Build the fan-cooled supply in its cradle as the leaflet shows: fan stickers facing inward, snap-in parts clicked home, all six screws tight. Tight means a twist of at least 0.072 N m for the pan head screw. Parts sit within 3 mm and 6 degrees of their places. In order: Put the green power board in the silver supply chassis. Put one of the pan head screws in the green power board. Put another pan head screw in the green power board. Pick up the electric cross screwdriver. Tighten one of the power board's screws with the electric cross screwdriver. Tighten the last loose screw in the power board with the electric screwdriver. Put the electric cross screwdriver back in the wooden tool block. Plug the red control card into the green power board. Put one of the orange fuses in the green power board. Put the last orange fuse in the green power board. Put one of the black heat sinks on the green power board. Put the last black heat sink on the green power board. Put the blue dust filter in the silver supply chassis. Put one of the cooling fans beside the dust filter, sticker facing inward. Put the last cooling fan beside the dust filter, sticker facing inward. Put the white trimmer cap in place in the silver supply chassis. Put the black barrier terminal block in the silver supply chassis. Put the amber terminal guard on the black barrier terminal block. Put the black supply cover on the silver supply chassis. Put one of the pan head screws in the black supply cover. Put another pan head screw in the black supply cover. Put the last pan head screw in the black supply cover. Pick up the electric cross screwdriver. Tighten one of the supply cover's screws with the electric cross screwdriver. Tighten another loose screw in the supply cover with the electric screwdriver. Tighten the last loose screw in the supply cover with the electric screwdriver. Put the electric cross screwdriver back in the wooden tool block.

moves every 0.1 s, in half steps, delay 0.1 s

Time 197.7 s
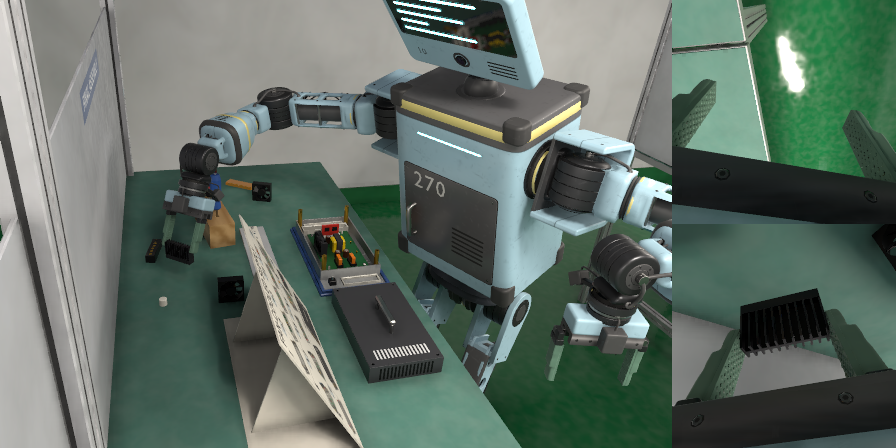C529 R418680544482589458592500460069e467617633 L610663424500600500600500496110e684610443

R560502516
R567512514
R568538513
R562564513500502500500
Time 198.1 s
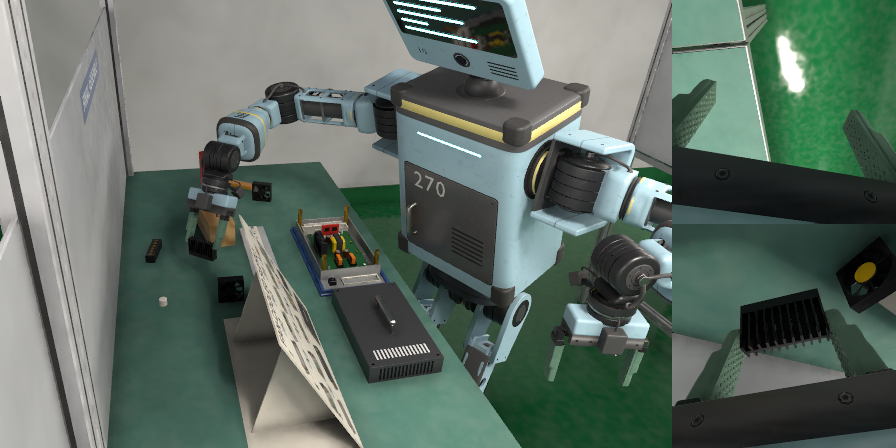C529 R431683547482589458591500460069e471616640 L610664424500600500600500496110e684610443

R540570508
R517558501
R506534500
R502512501
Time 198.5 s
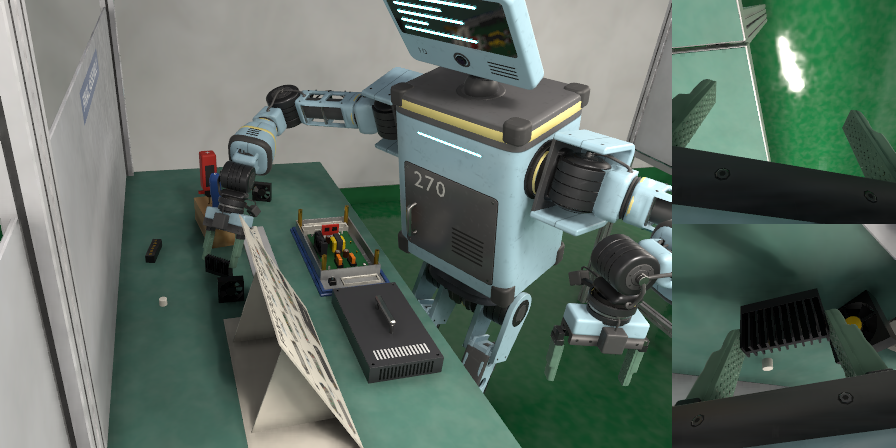C529 R437695548482589458591500459069e472620640 L609664424500600500600500496110e684610443

hold
hold
hold
R500502500
R500504500498498499500
